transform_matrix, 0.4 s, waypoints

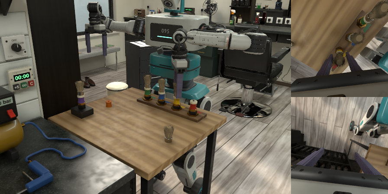R 256 -422 180, 0 0 -100, 0 100 0, 128. L 358 213 95, 0 0 -100, -75 -66 0, 54. Base. Camera 1379 803 542, -74 -56 -37, -61 80 0
right matrix: -1.000 0.000 0.000 0.256 0.000 1.000 0.000 -0.422 0.000 0.000 -1.000 0.180; gripper: 0.128
left matrix: 0.661 -0.751 -0.003 0.358 -0.751 -0.661 -0.001 0.213 -0.001 0.003 -1.000 0.095; gripper: 0.054
base: 0.000 0.000 0.000

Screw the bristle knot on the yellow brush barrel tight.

left matrix: 0.971 -0.241 -0.002 0.359 -0.241 -0.971 -0.003 0.213 -0.001 0.003 -1.000 0.095
